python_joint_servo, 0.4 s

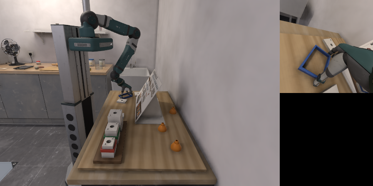R joints -46 96 120 -73 0, 238 206 30, 0 0 -100, 70 71 0, 67, tips 15 -10 124, 15 101 125, 6 44 70. Torso joints 985. Base. Camera 626 -952 528, -21 91 -36, 97 24 2
arm.servo_j([-0.801, 1.670, 2.093, -1.267, 0.007])
arm.gripper.move(0.067)
arm.move_thumb(0.015, -0.010, 0.124)
arm.move_index(0.015, 0.101, 0.125)
arm.move_middle(0.006, 0.044, 0.070)
torso.move(0.985)
base.move(0.000, 0.000, 0.000)

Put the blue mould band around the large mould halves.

arm.servo_j([-0.761, 1.708, 2.098, -1.328, 0.279])
arm.gripper.move(0.052)
arm.move_thumb(0.015, -0.004, 0.125)
arm.move_index(0.015, 0.096, 0.126)
arm.move_middle(0.006, 0.044, 0.069)
